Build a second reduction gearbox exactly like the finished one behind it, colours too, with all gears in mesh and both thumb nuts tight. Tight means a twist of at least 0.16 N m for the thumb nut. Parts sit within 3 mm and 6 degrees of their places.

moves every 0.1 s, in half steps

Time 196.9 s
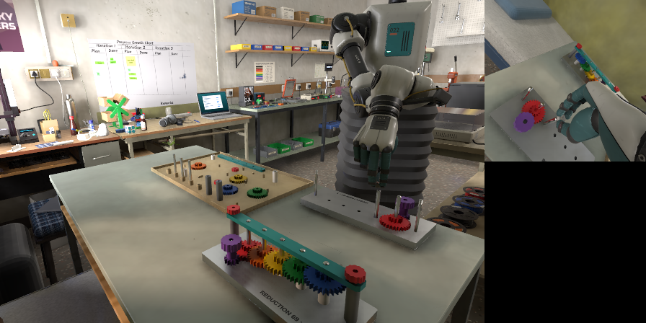C518 R572564399500600500444500417005t515535623i523553625m506557625r490543556l478541551e605532495

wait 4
R502496504
hold
hold
hold
R504498500498500501500
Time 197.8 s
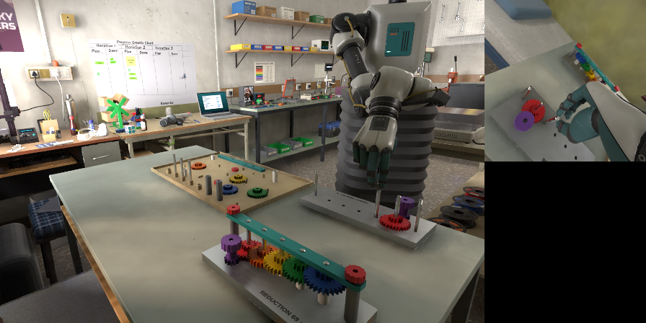C518 R572565399500600500444500417005t515535623i523553625m506557625r490543556l478541551e605533495

R504498500497500499500
R506498498497500497500
R504498498497500497500
R504500500497500497500
R504500500
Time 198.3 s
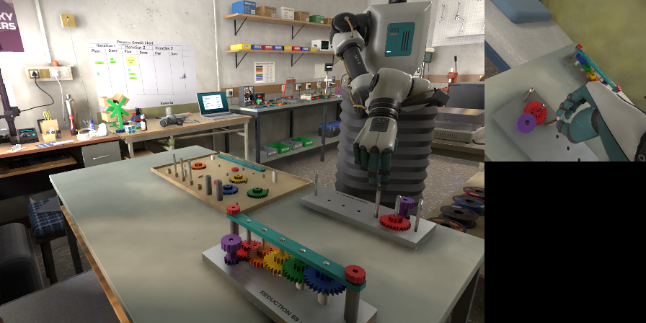C518 R573565398502600497444499417005t515535623i523553625m506557625r490543556l478541551e605533495

hold
hold
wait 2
R503498503
hold
R503500501
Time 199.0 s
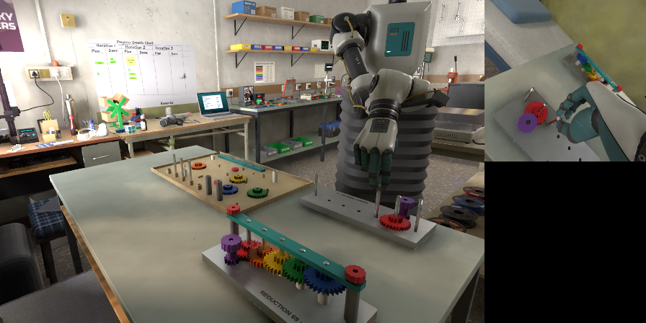C518 R573566398503600497444499417005t515535623i523553625m506557625r490543556l478541551e605533496

hold
R503500501
R503500501
R503502501
R502504499
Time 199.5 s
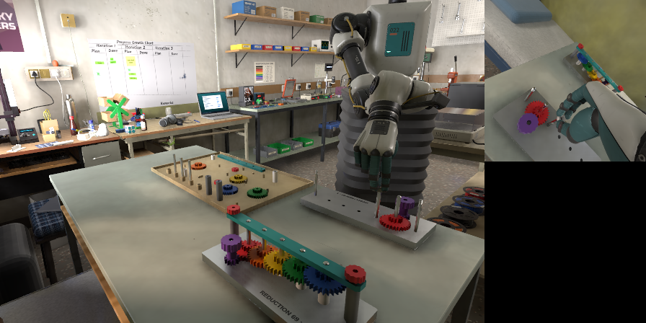C518 R573567398503600497444499417005t515535623i523553625m506557625r490543556l478541551e605533496

R502506499
R503508501
R502510504
R502510504
R501508502
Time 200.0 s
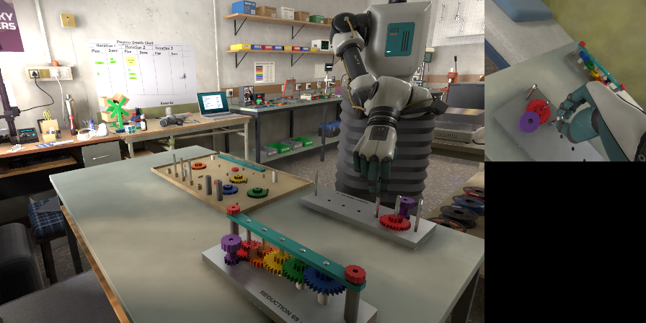C518 R573570398503600497444499417005t515535623i523553625m506557625r490543556l478541551e605534496

R503508501
R503508501
R503508501t498507498
R501508502
R501508502
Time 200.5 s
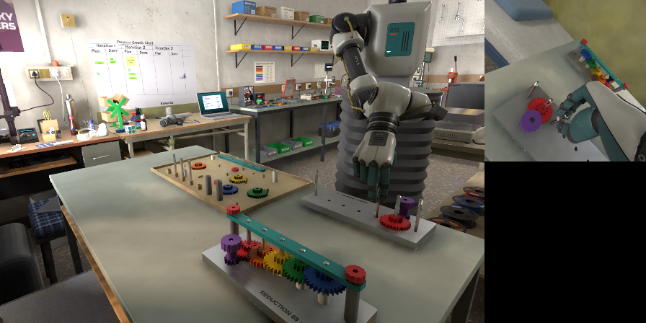C518 R573573398503600497444499417006t515534624i523553625m506557625r490543556l478541551e605534497

R503508501
R503508501
R503510503
R503510503
R503508503
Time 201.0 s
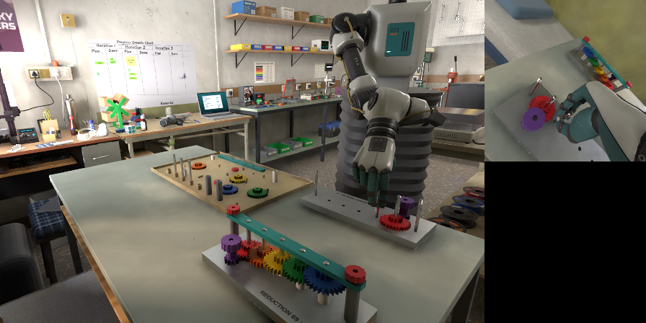C518 R573576398503600497444499417006t514534624i523553625m506557625r490543556l478541551e605535497

R503508501
R503508501
R503508501
hold
R501502502
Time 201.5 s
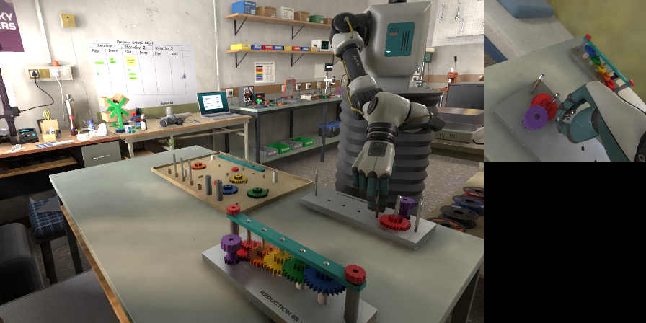C518 R573578398503600497444499417006t514534624i523553625m505557625r490543556l478541551e604535497

R501502502
R501504502
R503502501
R503500501
R503500503
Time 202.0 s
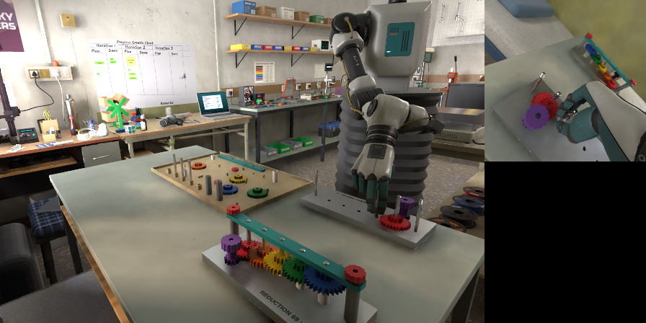C518 R573580398503600497444499417006t514534624i523553625m505557625r490543556l478541551e604535497

hold
hold
hold
Rt500504499m500497499
Rt500501500m500499500
Rt500498500i500502500m500502500
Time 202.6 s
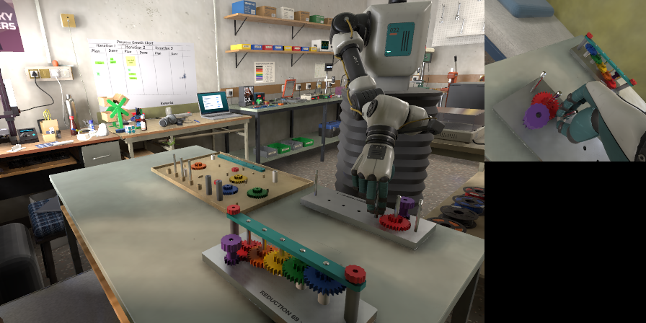C518 R573580398503600497444499417006t514534624i523553625m505558625r490543556l478541551e604535498

Rt500496500i500505500m500504500
Rt500492500i500512501m500508500r500499502l500499502
Ri500511500m500508500r500496504l500499504
Rt501497500m501505500r500499505l500499503
Ri500503500r500499503l501499505
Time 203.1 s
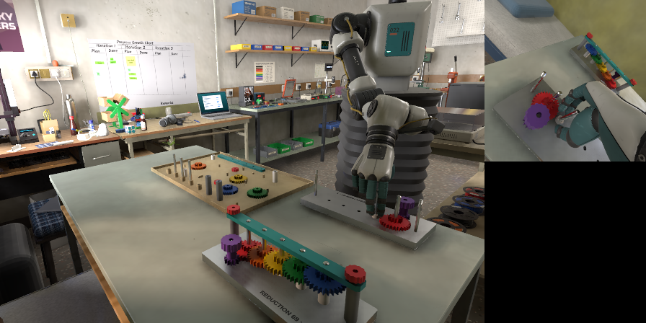C518 R573580398503600497444499417025t514526624i523565625m506567625r490541559l478540554e604535498

Rr500501505l501499504
Rl501499504
R503494501l500500502
R503488501t500500501r500500502
R502476499
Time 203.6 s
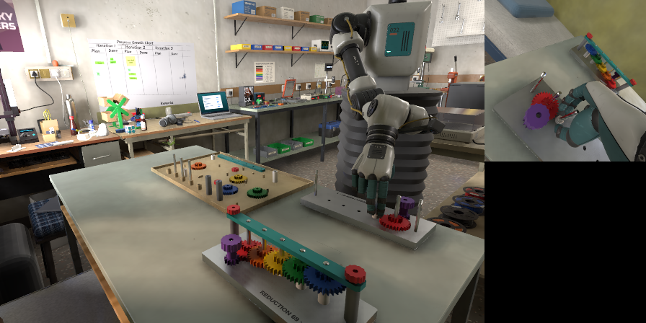C518 R573579398503600497444499417025t515527624i523566625m506567625r490541564l479539559e604535498

R500464500r500499501
R501456502r500499501
R503452501
R503452501
R501456502
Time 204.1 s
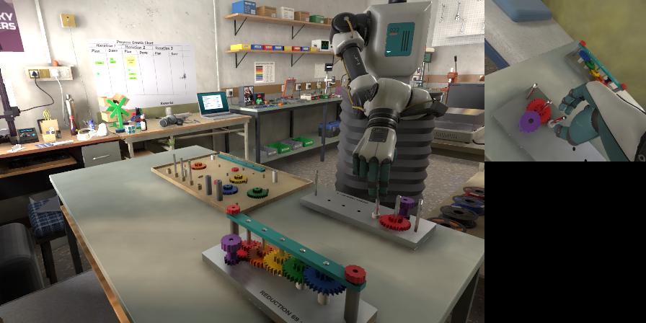C518 R573569398502600497444499417025t515527625i523566625m506567625r490540566l479539559e605534496

R502464504
R503472501
R503482501
hold
hold
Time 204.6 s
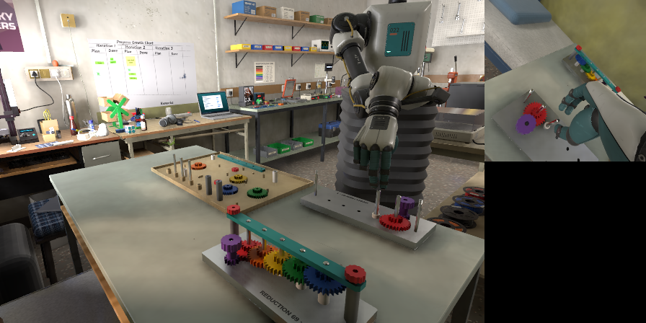C518 R573564398503600497444499417025t515527625i523566625m506567625r490540566l479539559e605533495

hold
R503492501
R501486502
R495474504
R488466507498502501500
R467468516500508500500
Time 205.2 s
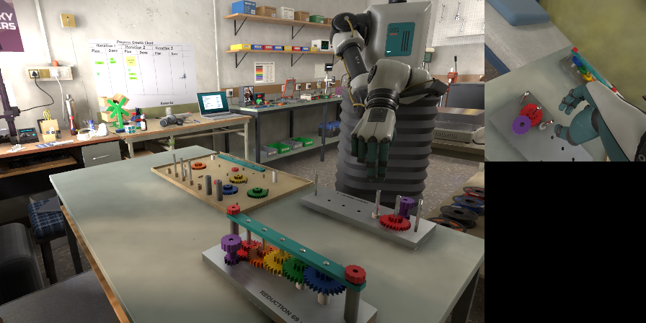C518 R571559399502600497443499418025t515527625i523566625m506567625r490540566l479539559e605533495

R450480525503514501500
R435490531503520501500
R432496535503522501500
R433496532503520503500
R439494530503518503500
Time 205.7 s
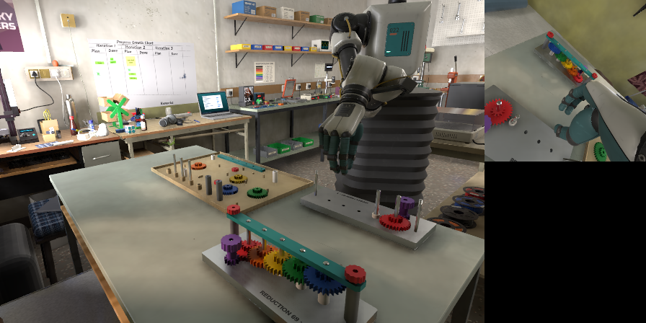C518 R554558406501600499430500428025t515527625i523566625m506567625r490540566l479539559e596535496

R447492524501516502500
R459494521501512502500
R472496516501508502500
R485496511
R494496507
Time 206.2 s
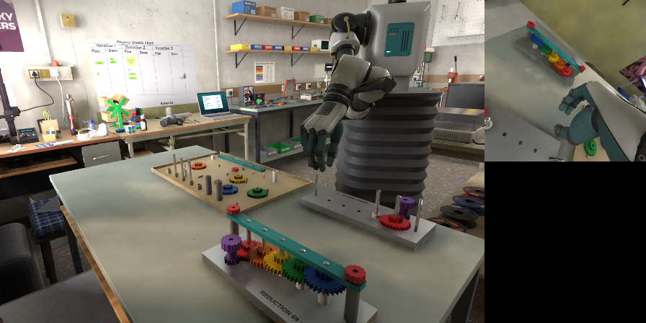C518 R546558410500600499425500434025t515527625i523566625m506567625r490540566l479539559e590536498

hold
hold
R503496501500502500500
hold
hold
B498503495
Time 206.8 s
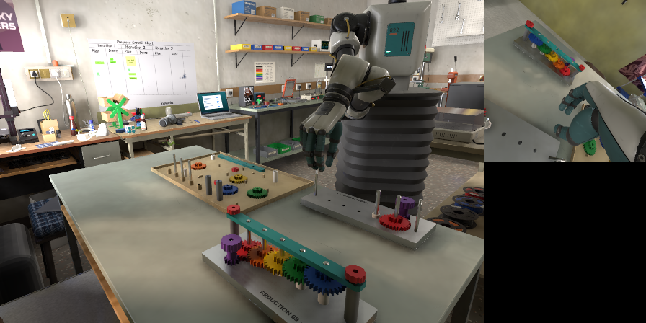C518 R545558411500600499424500435025t515527625i523566625m506567625r490540566l479539559e590536498

B494511481
B489520465
B487525457
B489522463
B493513480
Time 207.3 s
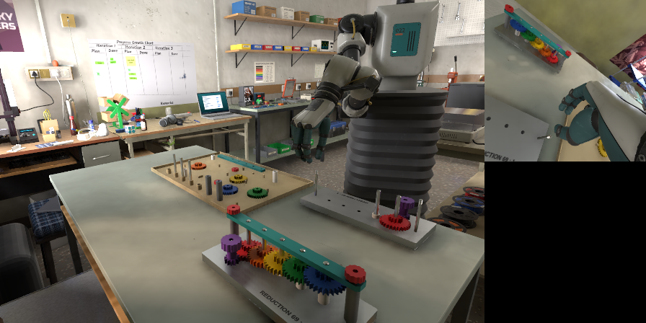C518 R543557425500600499418499443025t515527625i523566625m506567625r490540566l479539559e596536507

R491504495502500499500
hold
hold
hold
hold
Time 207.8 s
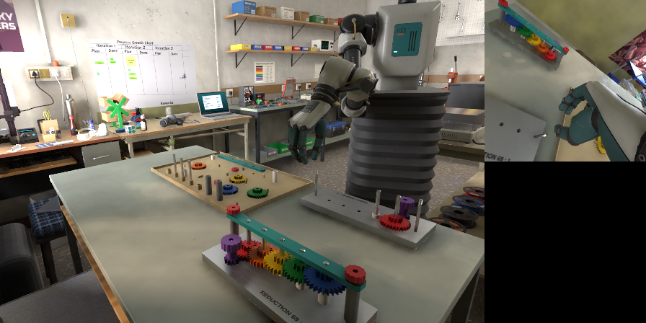C518 R540558426501600500417501444025t515527625i523566625m506567625r490540566l479539559e596535507

hold
hold
hold
hold
hold
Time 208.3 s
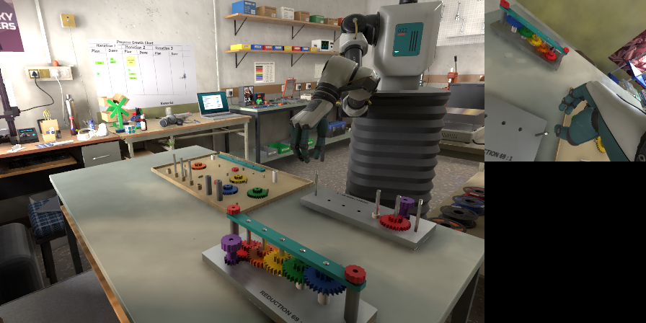C518 R541558426500600500417500444025t515527625i523566625m506567625r490540566l479539559e596535507

R499496507t500493500i500507500m500507500
R495498513500502500500
R483500522500506500500
R473502529500508500500
R461504542500508500500
